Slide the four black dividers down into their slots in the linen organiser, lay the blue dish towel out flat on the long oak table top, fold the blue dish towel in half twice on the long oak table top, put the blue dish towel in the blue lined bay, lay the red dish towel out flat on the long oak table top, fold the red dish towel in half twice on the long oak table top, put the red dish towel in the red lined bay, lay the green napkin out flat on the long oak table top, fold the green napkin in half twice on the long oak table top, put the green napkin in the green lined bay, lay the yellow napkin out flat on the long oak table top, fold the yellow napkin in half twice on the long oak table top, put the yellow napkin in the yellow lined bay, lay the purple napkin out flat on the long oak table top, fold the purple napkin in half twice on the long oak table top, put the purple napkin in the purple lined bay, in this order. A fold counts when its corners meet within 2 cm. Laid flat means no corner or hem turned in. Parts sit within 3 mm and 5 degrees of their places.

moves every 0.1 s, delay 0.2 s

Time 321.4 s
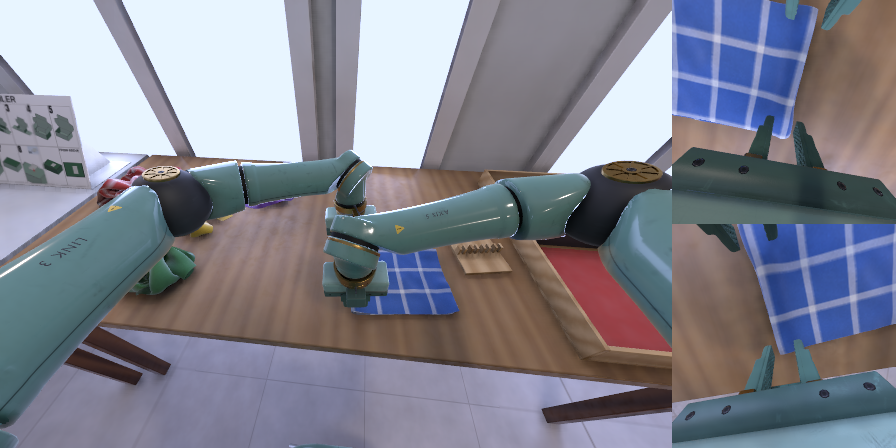C545 R512616305506600507600494498028e578541297 L513615337507599488400508501028e447549308 E505545

R499508500 L498508500
R500508500 L499508500
R500508499 L501508500
R500507499 L501508500
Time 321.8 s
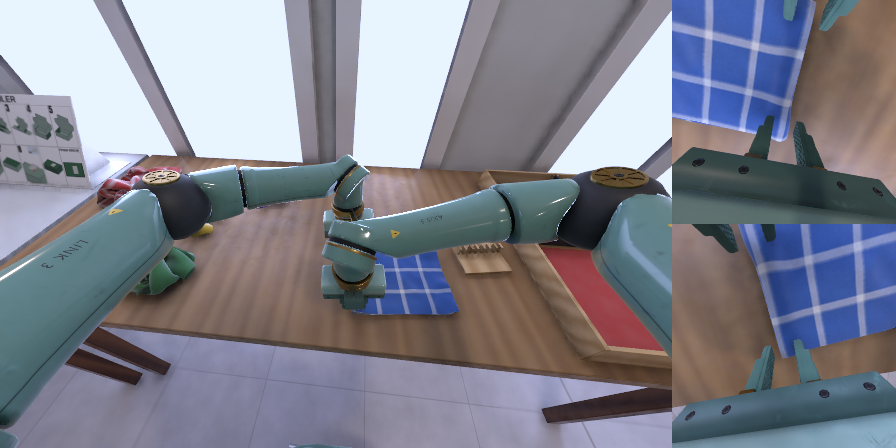C545 R512619305507600507600494498028e577542297 L511618337507599488400507501028e446550308 E505545

R500505500 L500506499
R500504500 L500503499
hold
L500501499
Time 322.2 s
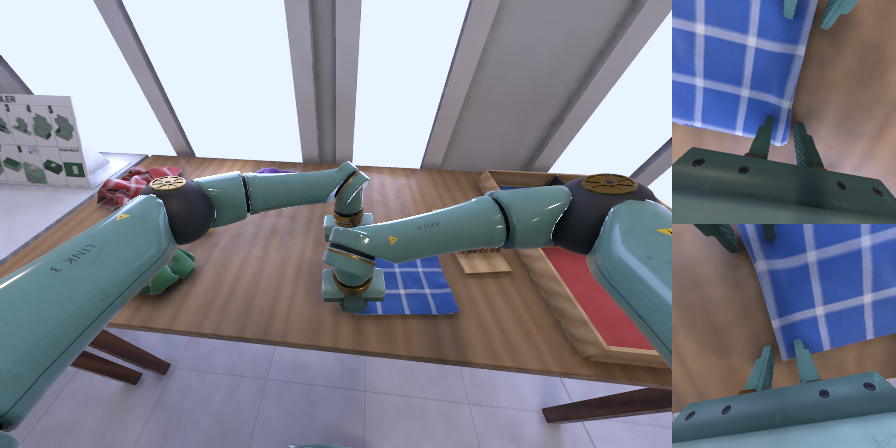C545 R512622305506600507600494498028e577544297 L512622337507599488400507501028e447552308 E505545

hold
hold
R501502500500500500497 L500501500500500500497
R501502500500500500496 L500501500500500500496
L499500500500500501497
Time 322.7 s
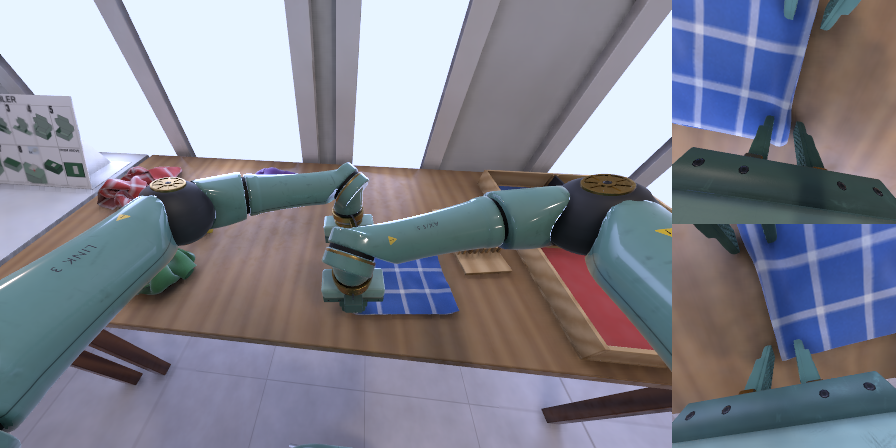C545 R512622306507600507600493498029e576545297 L512622337507599488400508501028e447553308 E505545

R499503500500500500497 L499500500
L500501500500500500497
R500502499500500501497
L499500500500500500497
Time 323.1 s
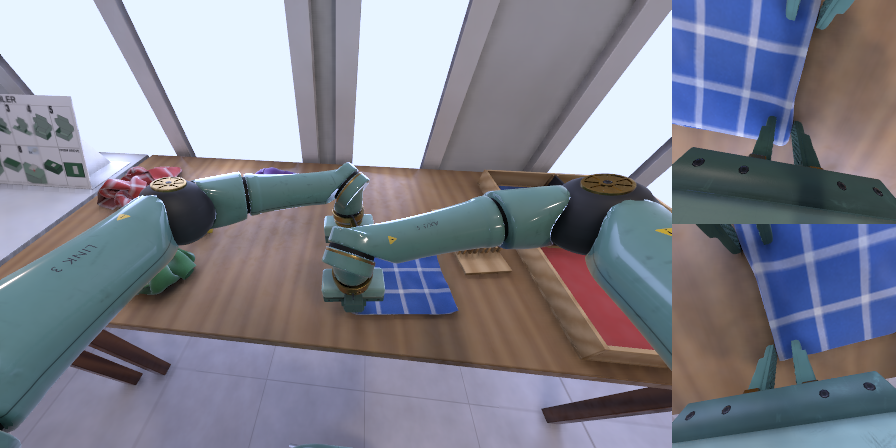C545 R512622306507600507600493497022e576544297 L512622337507599488400507501023e447552308 E505545

R500503500500500501497
R500503500500500500500 L500501500500500500497
R500503499500500500497
L500501500499500500497
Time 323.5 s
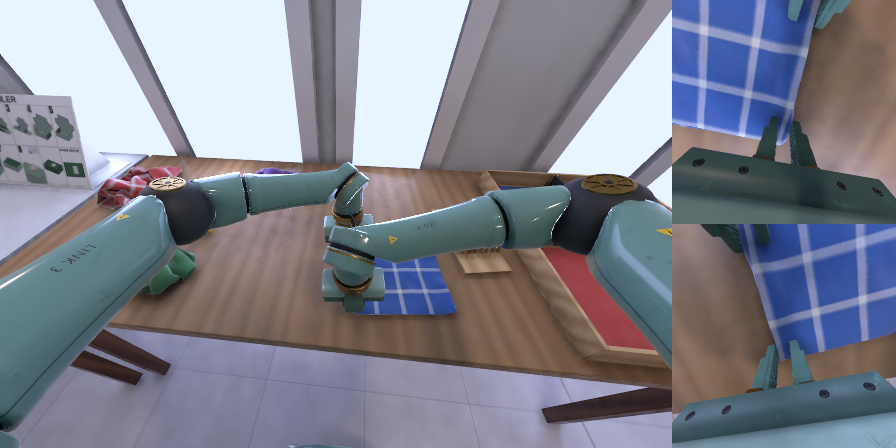C545 R512622306507600507600494497018e577544297 L512622337507599488400507501017e447553308 E505545

hold
hold
hold
hold
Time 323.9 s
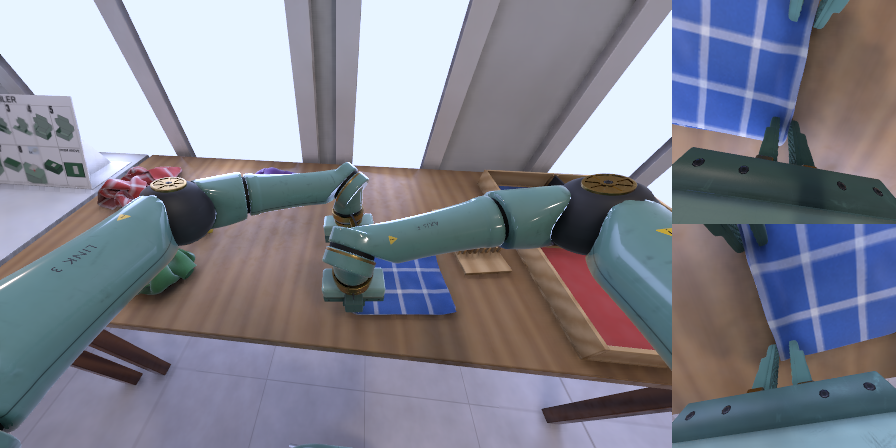C545 R512622306507600507600493497016e577544297 L512622337507599488400508501013e447553308 E505545

hold
R499503500500500500492 L500501500501500500493
R499503500500500500492 L500501500501500500493
L500501500500500500495
R500504499
hold
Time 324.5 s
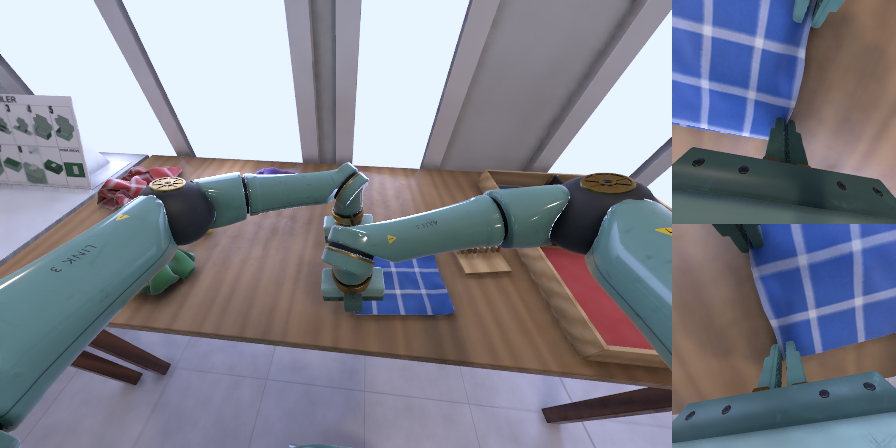C545 R512622306507599507600493497008e576544297 L512622337507599488400508501002e447553308 E505545

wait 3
R500500499500500502500 L500497500500500501500
R500494499500499503500 L501491500500501502500
R502485499500499504500 L503482500500501504500
R505476499500500505495 L504474500500501505500
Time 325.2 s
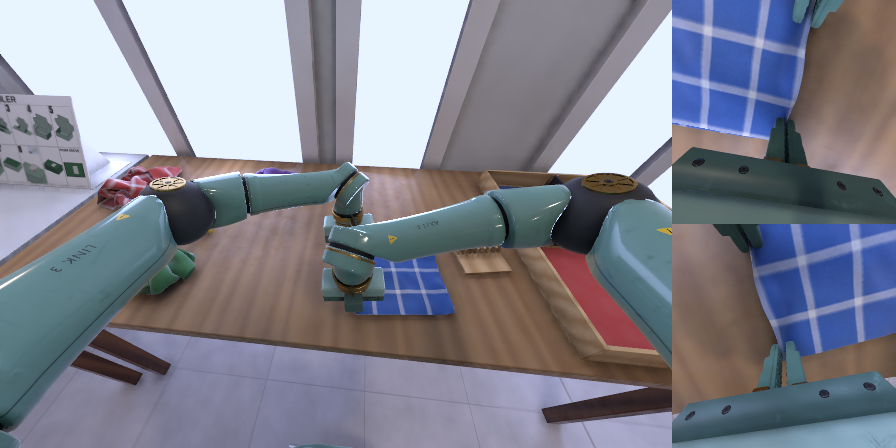C545 R512622306506600507600494497008e577544297 L512621337507599488400507501002e447552308 E505545

R508472499500500504500 L507471500500500504500
R510472499500500502500 L510472500500500502500
R512473500 L512473499
R513473500 L513474499
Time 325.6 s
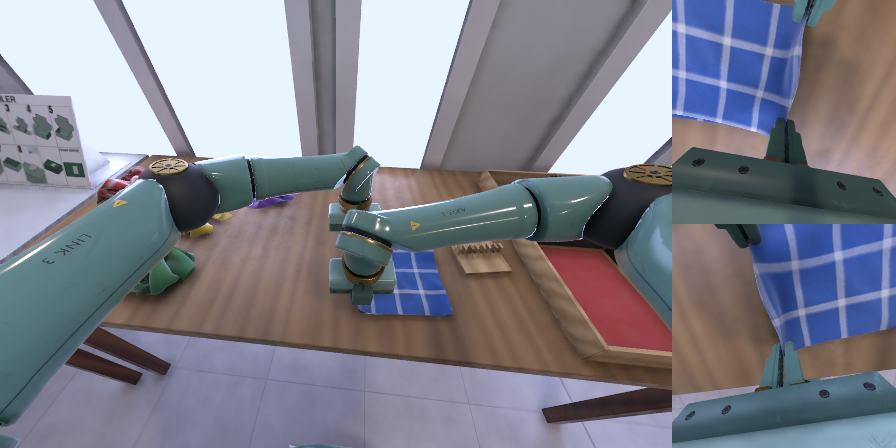C545 R514613305500600507600500498005e583540295 L513612338501599488400501502002e451545308 E505545

R514472499 L514473499
R513473499 L514472499
R512473499 L514472499
R512474499 L514472499
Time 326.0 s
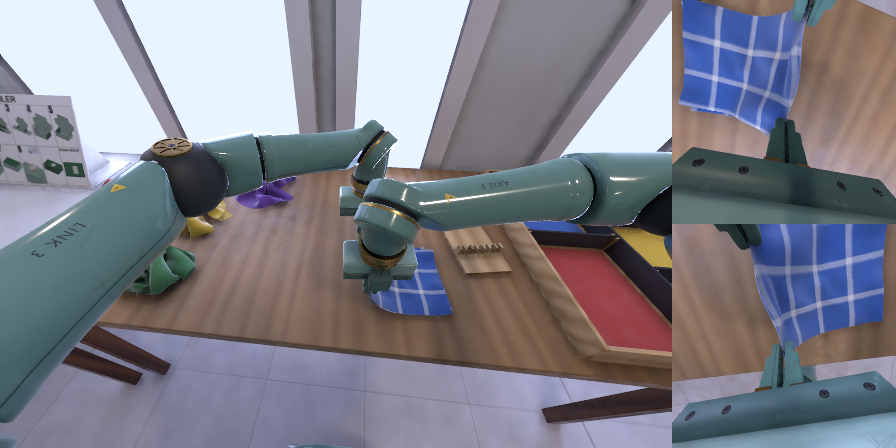C545 R520601305499600507600501498005e590532293 L519600337501599488400501502002e457538307 E505545

R512474499 L513473500
R512474498 L512474500
R511473498 L511474499
R509472498 L510472498
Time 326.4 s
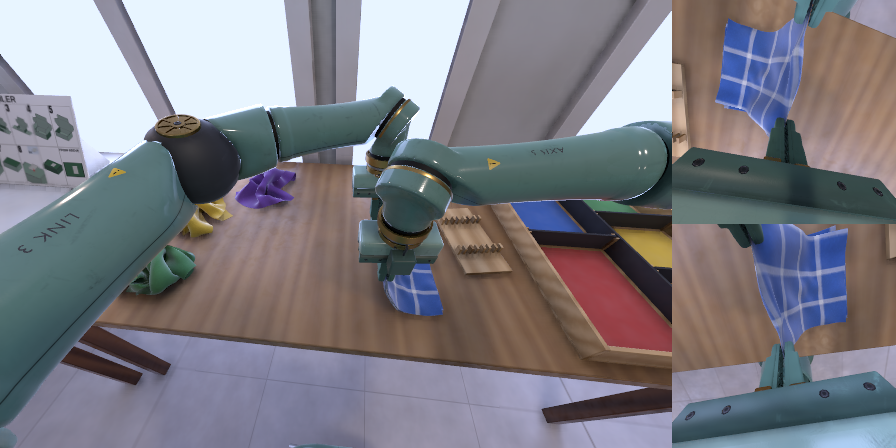C545 R525589305499600507600501498005e596525289 L525588337501599488400501502002e464531305 E505545

R507471499 L507471498
R505470500 L504471499
R504470501 L503471499
R503471500 L502470500
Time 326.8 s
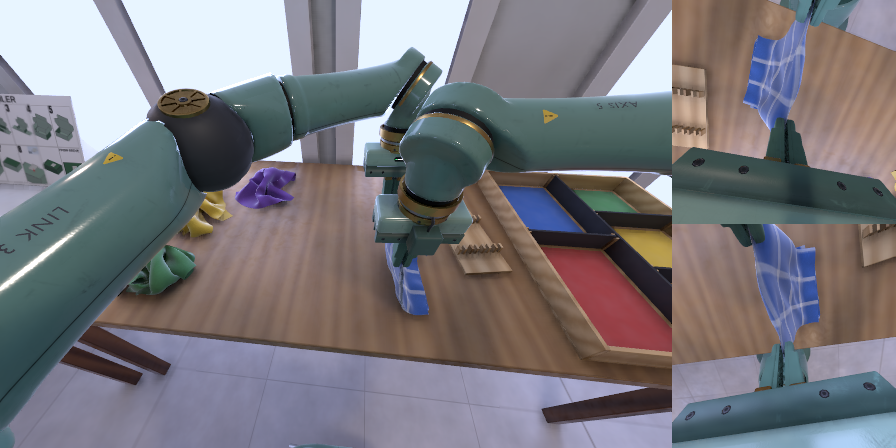C545 R529577305500600507600501498005e600518285 L529576337501599488400501502002e470525302 E505545

R503470500 L502470500
R502469499 L502470500
R502470499 L502471499
R503473498 L502473499
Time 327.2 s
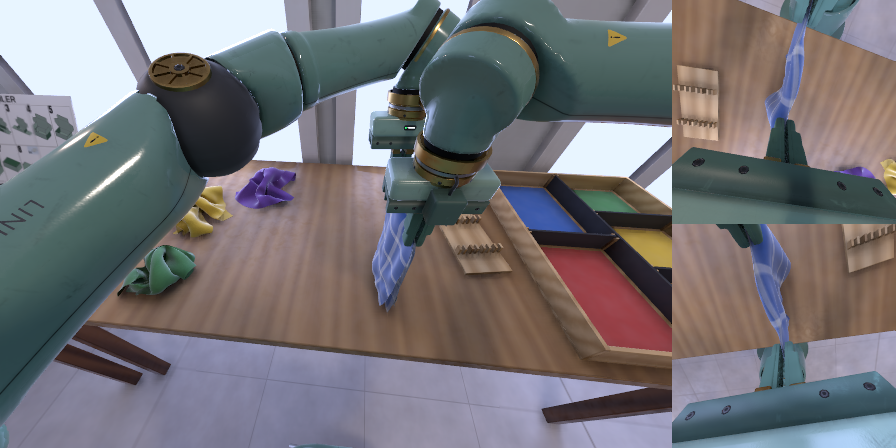C545 R531564305500600507600501498005e601511282 L531563337501599488400501502002e475518298 E505545

R502480499 L501479499501501501500
R501487500 L500487498501500501500
R500494500 L499495499
Le504505499
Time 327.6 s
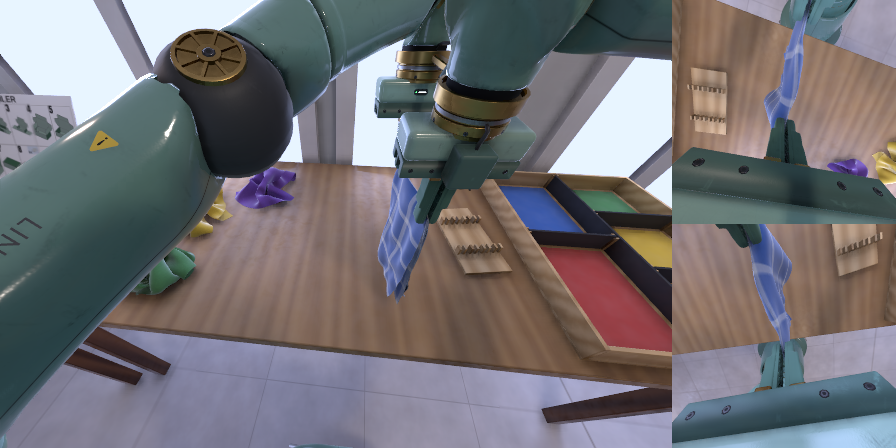C545 R532553305500600507600501498005e600505279 L531552337500599488400501502002e483515292 E505545

Le503506500
hold
hold
hold
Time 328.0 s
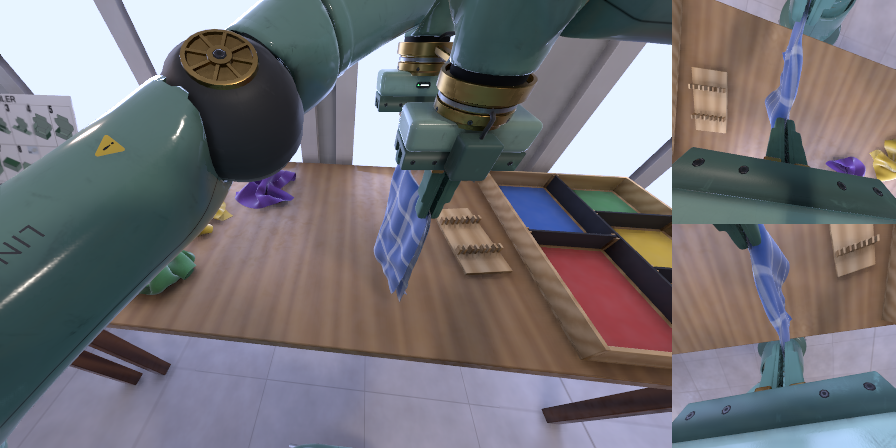C545 R532551305500600507600500498005e600504279 L531550337500599488400500502002e485515291 E505545

hold
R500499499
hold
hold
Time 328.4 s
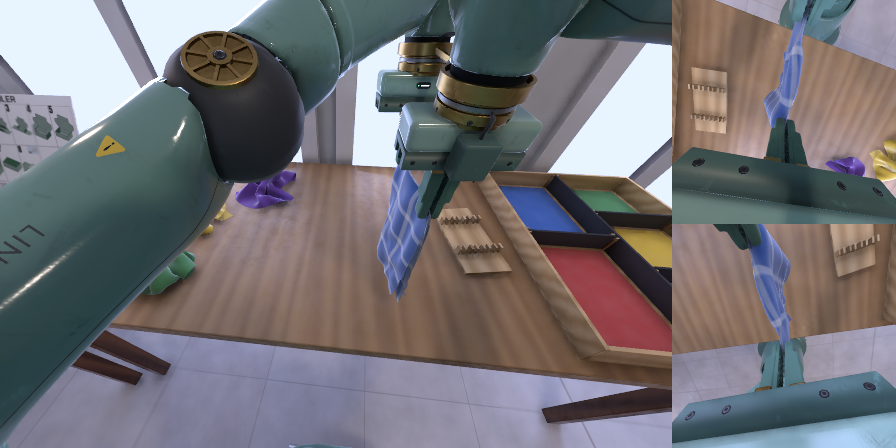C545 R532551305500600507600500498005e600504279 L531550337500599488400500502002e485515291 E505545

hold
hold
hold
hold
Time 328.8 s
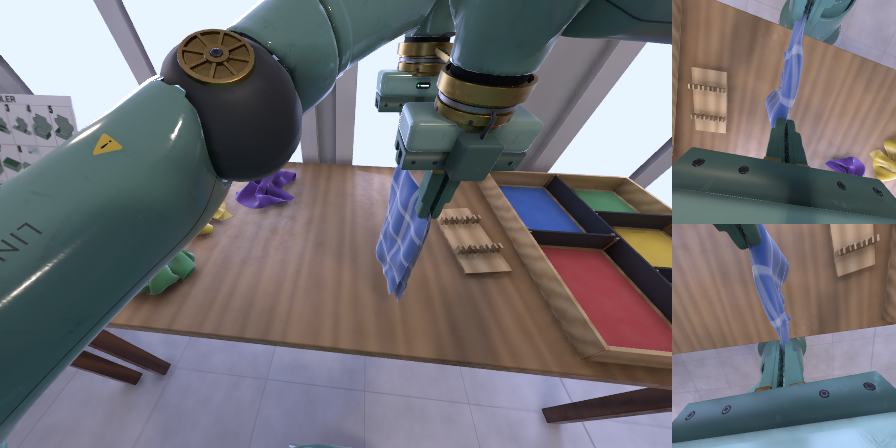C545 R532551305500600507600500498005e600504279 L531550337500599488400500502002e484515291 E505545

hold
hold
hold
hold
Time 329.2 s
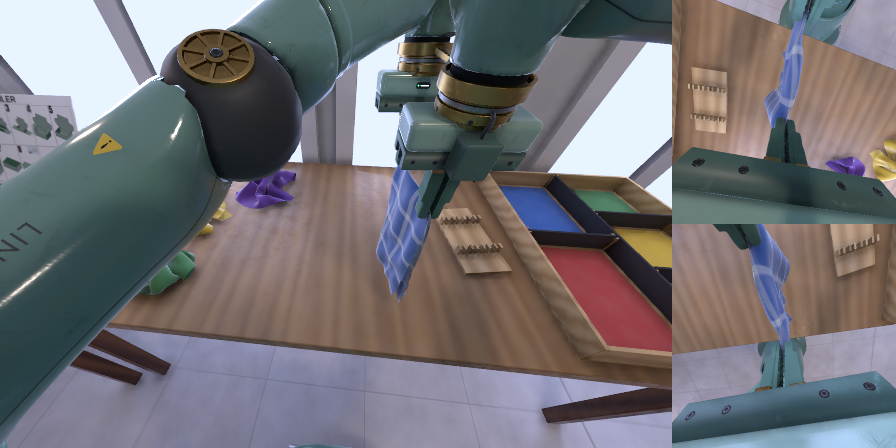C545 R532551305500600507600500498005e600504279 L531550337500599488400500502002e484515291 E505545

hold
hold
hold
hold
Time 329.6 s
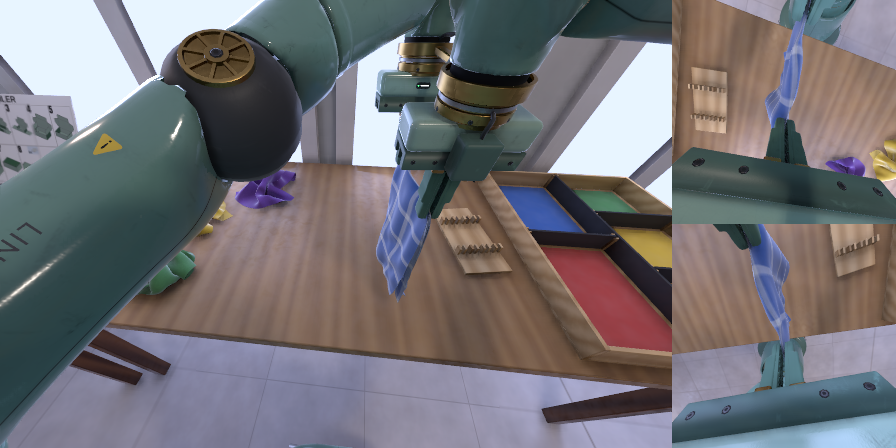C545 R532551305500600507600500498005e600504279 L531550337500599488400500502002e484515291 E505545

hold
hold
hold
hold
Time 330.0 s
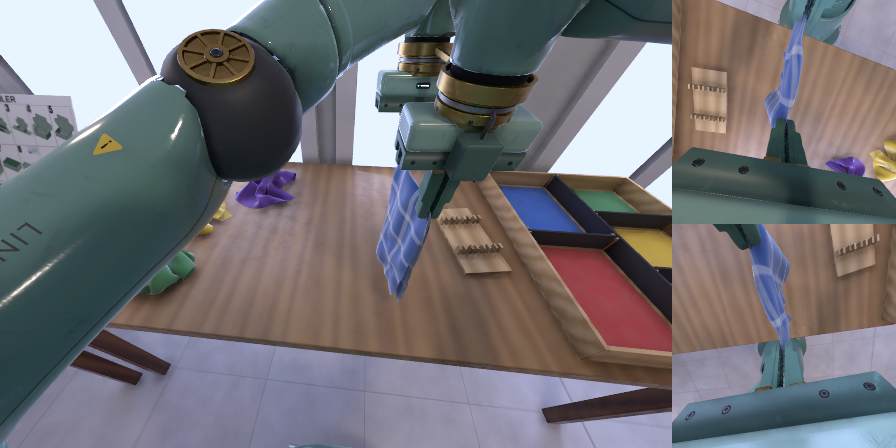C545 R532551305500600507600500498005e600504279 L531550337500599488400500502002e484515291 E505545

hold
hold
hold
hold
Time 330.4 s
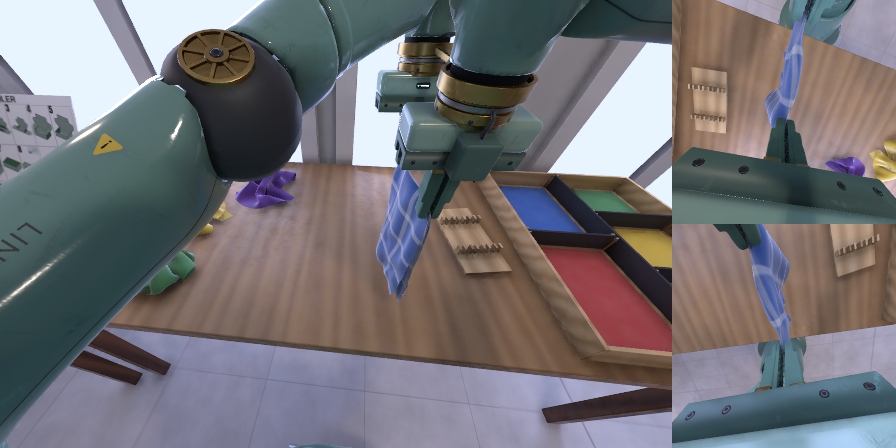C545 R532551305500600507600500498005e600504279 L531550337500599488400500502002e484515291 E505545

R500499501500498500500 L498499500500498500500
R500499503500494499500 L496498502500495499500
R501498506500490498500 L491498505500490498500
R502497508501487498500 L487497506500486497500
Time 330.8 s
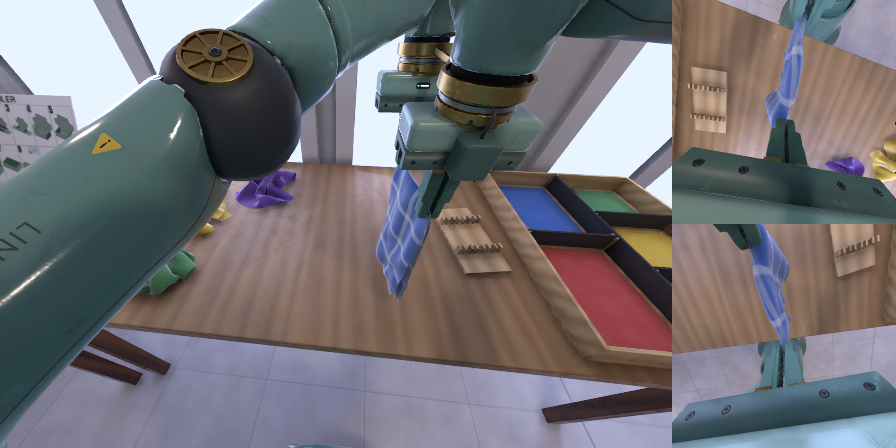C545 R532551305500600507600500499005e600504279 L531550337500599488400500501002e484514292 E505545

R502497510501484497500 L486496506500484497500
R503498510501483497500 L486496506500483497500
R503498511501483497500 L486497506501482497500
R503497511501483497500 L486497506501482497500
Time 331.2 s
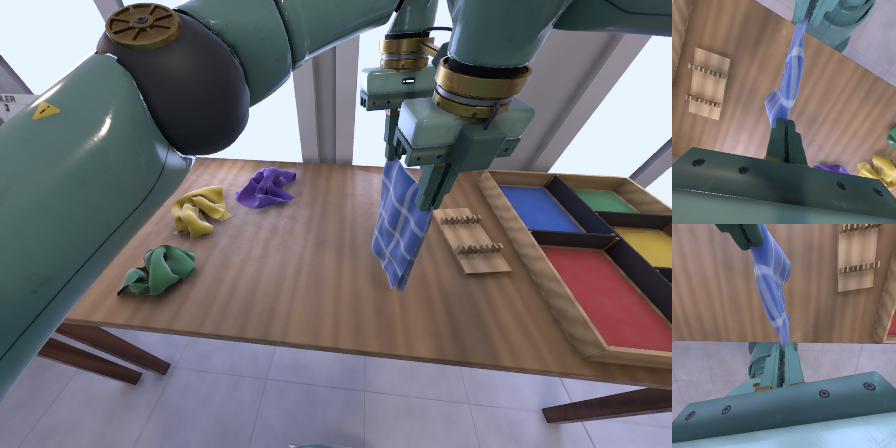C545 R533550309502600508598497518005e599503279 L526549340506599489402504482002e472512297 E505545

R503497512501483497500 L486497505501483497500
R503497512502483498500 L486497504501483498500
R502498513502484498500 L486497504501483498500e475506506
R502497513502484497500 L486497503501483498500
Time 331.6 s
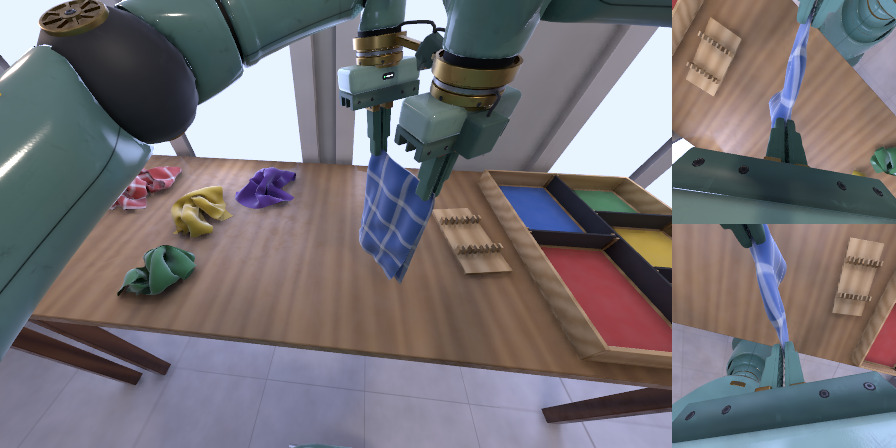C545 R534549314504600509590493543005e598501278 L520548342513599493410508457002e459512302 E505545

R501497514502483497500 L487497503501482498500
R501496514502483498500 L488497501501482498500
R501497514502483498500 L489498500502483498500
R501497515502483498500 L489498501502483498500
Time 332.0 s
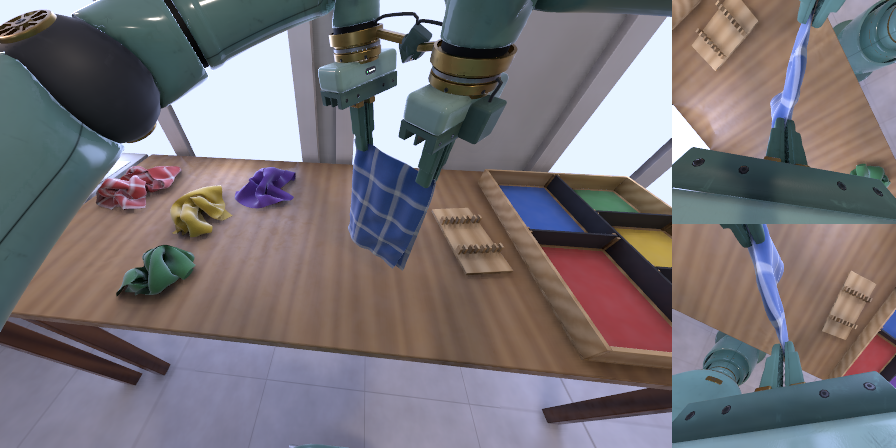C545 R535548320505599513576488564005e596500278 L514547344517599499425512435002e449513304 E505545

R500497516503483498500 L488497501502483498500
R500497516503483499500 L489497501502483498500
R499497516503484499500 L490497500502483499500
R499497516503484499500 L491497499502483499500
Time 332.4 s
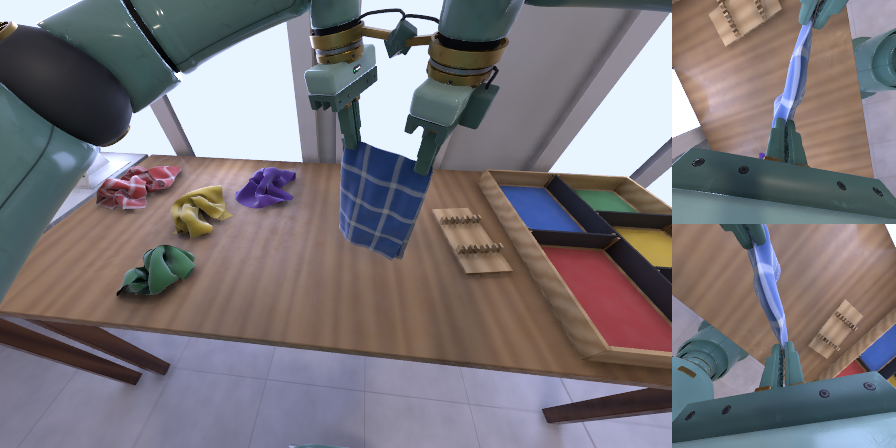C545 R536547327504598517557484581005e595499279 L509546345519598507445516418002e440515305 E505545

R498498517503483499500 L491497499503483499500
R497497517503483499500 L492497499503483500500
R497497516503484499500 L492498500502483500500
R498498515503485499500 L492498500502484499500
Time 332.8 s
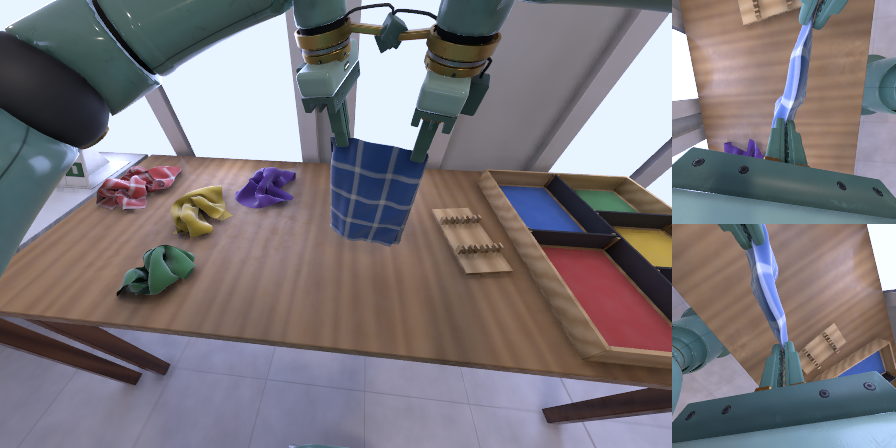C545 R535546334500598521535480592005e593500280 L505545345518597515469521407002e434515305 E505545

R499498511502489499500 L494498499502488499500
R499498507501493500500 L496499499501493500500
R500498503501496500500 L498499499
R500499500 L499499500500499500500
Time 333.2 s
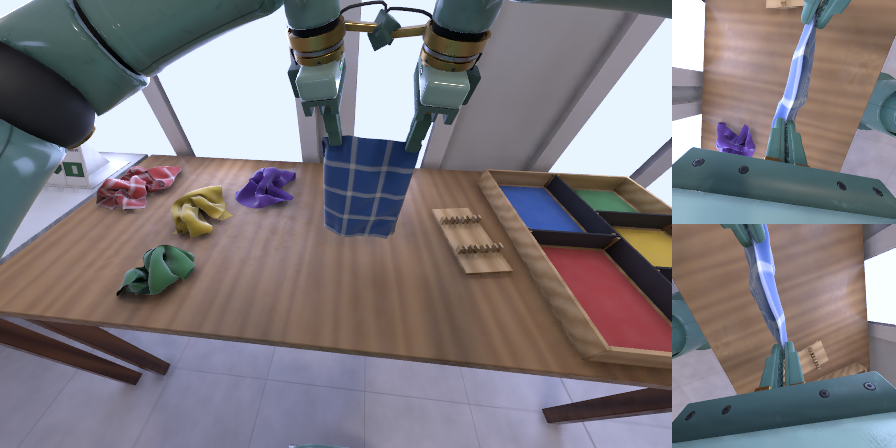C545 R534545341497597524514477596005e592501282 L502544345515596522490524403002e431515304 E505545

hold
hold
hold
hold
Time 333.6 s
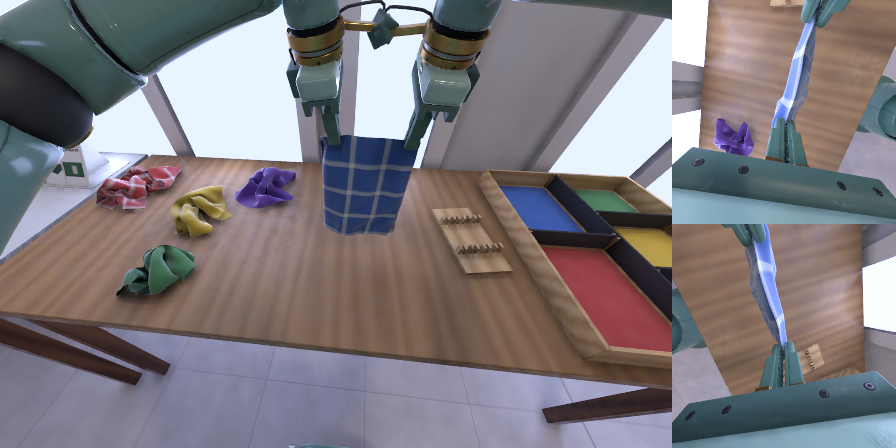C545 R534545342496597525511476596005e592501282 L502544345515596523493524403002e431515304 E505545

B501496500
B502488500
B503480500
B505473500
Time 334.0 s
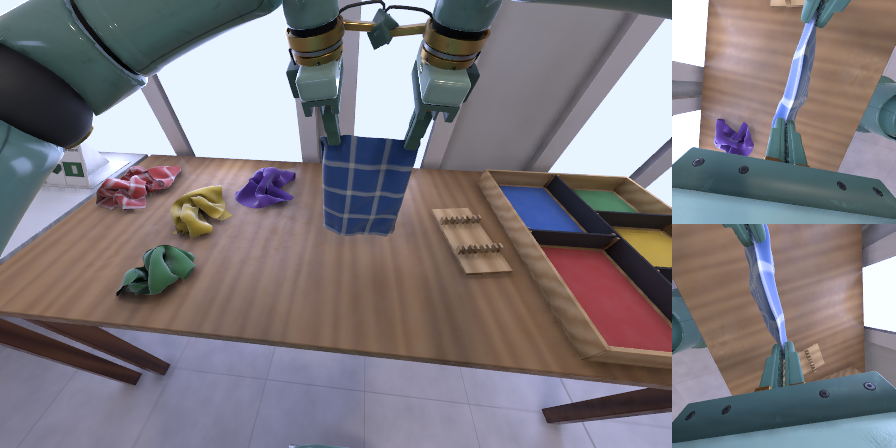C545 R534545342496597525511476596005e592501282 L502544345515596523493524403002e432515304 E505545

B506467500
B507460500
B508453499
B509448499
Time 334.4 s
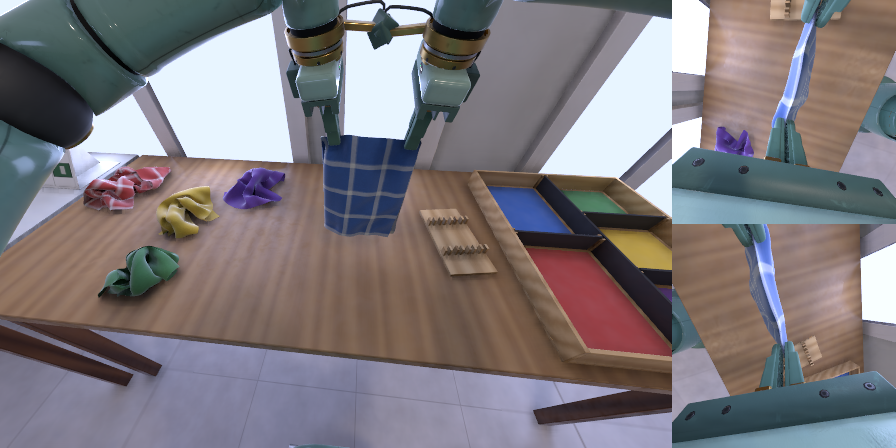C545 R534545342496597525511476596005e592501282 L502544345515596523493524403002e431515304 E505545

B510444500
B511439500
B512436500
B512433499
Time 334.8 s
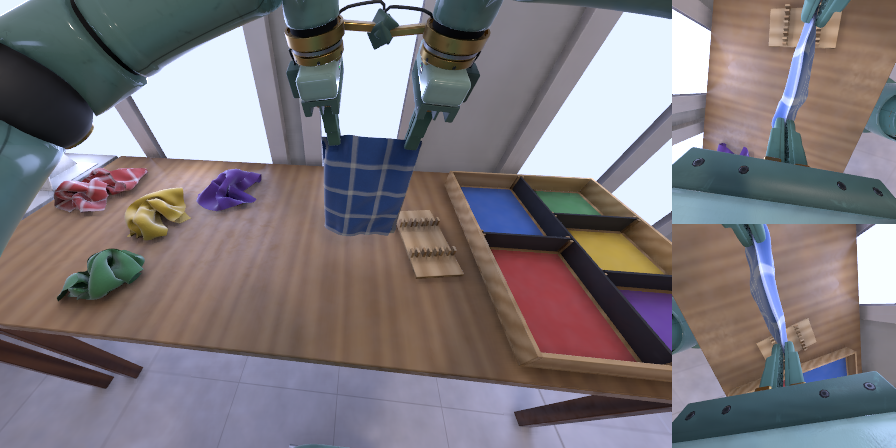C545 R534545342496597525511476596005e592501282 L502544345515596523493524403002e431515304 E505545

B512431499
B513430500
B513430500
B512431499
